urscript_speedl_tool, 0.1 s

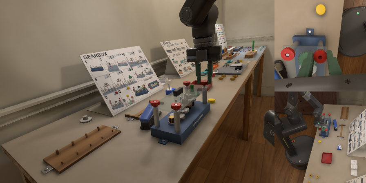R 229 165 613, 0 100 0, 85 0 -53, 26. Base. Camera 287, -3 28 96, 99 12 0

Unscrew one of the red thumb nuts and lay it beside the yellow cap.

speedl(in_tool([0.000, -0.002, -0.008, -0.01, -0.01, -2.23]), a=5)
rq_move(219)
set_base([0.000, 0.000, 0.00])
